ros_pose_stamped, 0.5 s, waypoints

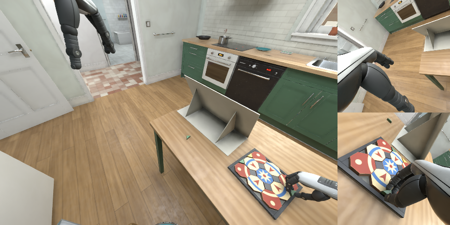R 360 -427 36, 0 -1 -100, 77 64 0, 6, tips 15 35 124, 24 57 125, 6 55 126. L 401 236 469, 0 0 -100, -100 0 0, 96, tips 15 12 123, 21 -106 124, 4 -106 125. Base. Camera 154 16 542, 73 14 -67, 19 -98 0
right_pose: {position: {x: 0.3602, y: -0.4273, z: 0.0364}, orientation: {x: 0.426, y: 0.905, z: -0.002, w: 0.003}}
right_gripper: {position: 0.0062}
right_thumb: {thumb_x: 0.0149, thumb_y: 0.0348, thumb_z: 0.1245}
right_index: {index_x: 0.0236, index_y: 0.0570, index_z: 0.1253}
right_middle: {middle_x: 0.0063, middle_y: 0.0551, middle_z: 0.1257}
left_pose: {position: {x: 0.4007, y: 0.2356, z: 0.4685}, orientation: {x: -0.707, y: 0.707, z: 0.000, w: 0.001}}
left_gripper: {position: 0.0960}
left_thumb: {thumb_x: 0.0152, thumb_y: 0.0120, thumb_z: 0.1231}
left_index: {index_x: 0.0212, index_y: -0.1057, index_z: 0.1242}
left_middle: {middle_x: 0.0041, middle_y: -0.1062, middle_z: 0.1253}
base: {forward: 0.0000, left: 0.0000, turn_left: 0.000}

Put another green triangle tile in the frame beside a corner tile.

right_pose: {position: {x: 0.3602, y: -0.4273, z: 0.0496}, orientation: {x: 0.426, y: 0.905, z: -0.002, w: 0.002}}
right_gripper: {position: 0.0124}
right_thumb: {thumb_x: 0.0149, thumb_y: 0.0310, thumb_z: 0.1246}
right_index: {index_x: 0.0238, index_y: 0.0595, index_z: 0.1251}
right_middle: {middle_x: 0.0064, middle_y: 0.0575, middle_z: 0.1259}
base: {forward: -0.0001, left: -0.0002, turn_left: 0.000}
